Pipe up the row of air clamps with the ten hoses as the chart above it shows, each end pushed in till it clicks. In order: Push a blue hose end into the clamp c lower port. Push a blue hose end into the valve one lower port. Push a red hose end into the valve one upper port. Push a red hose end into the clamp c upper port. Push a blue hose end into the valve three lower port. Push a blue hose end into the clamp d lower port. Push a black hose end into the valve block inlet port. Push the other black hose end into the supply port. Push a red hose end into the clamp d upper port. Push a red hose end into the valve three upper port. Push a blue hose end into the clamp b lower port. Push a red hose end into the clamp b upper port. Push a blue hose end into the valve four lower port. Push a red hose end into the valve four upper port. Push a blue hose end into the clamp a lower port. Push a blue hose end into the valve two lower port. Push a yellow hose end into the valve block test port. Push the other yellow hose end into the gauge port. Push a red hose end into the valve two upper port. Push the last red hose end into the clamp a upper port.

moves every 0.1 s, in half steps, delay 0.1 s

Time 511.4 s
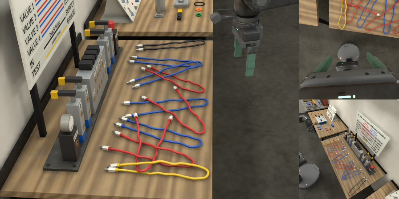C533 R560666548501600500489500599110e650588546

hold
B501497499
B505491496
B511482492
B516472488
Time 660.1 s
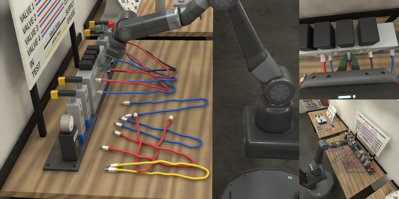C533 R442725656453588506512500599013e555642633

hold
hold
R504496499
R508484499
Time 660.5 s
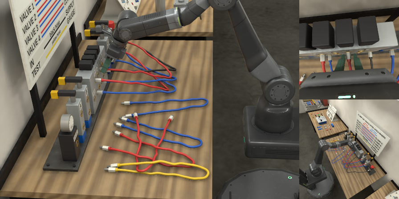C533 R443725657453588506512500599025e555642633

R514472498
R523458493
R530452484500502502500
R532468455500506502504
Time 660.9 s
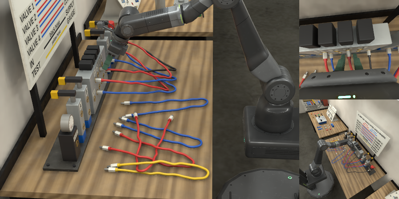C533 R445720656453588506513500599025e559639632

R532492425500512500500
R528502405500514500500
R523502402500514502500
R523502400500514502500
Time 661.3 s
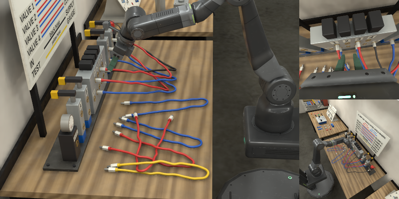C533 R452716639453588510521500598029e568635625

R523508402500514500497
R523518402500514500500
R521532402500514502500
R518548411498512502507
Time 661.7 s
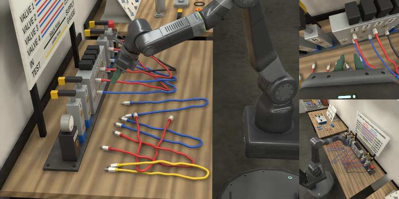C533 R457719618454587516532499595029e570635617

R516560423498510500500
R515558444500506500500
R513550460500504500500
R509534475498504500500
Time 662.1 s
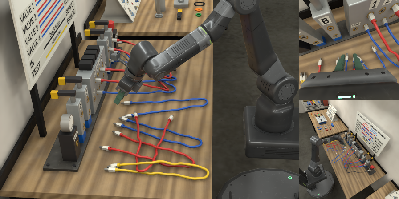C533 R460730604455587519537499593026e567638611

R504522485
R503510494
R504502497
hold
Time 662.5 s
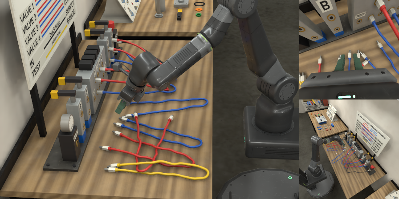C533 R461736600455587519539500592026e564639609

R502496500
hold
hold
R500512502500504500503
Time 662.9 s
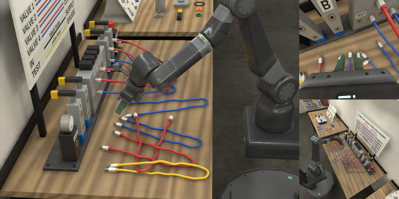C533 R461736600455587519539500592026e565639609

R498526502500508502500
R494544503500512502500
R495552505500514502500
R497556504500512502500
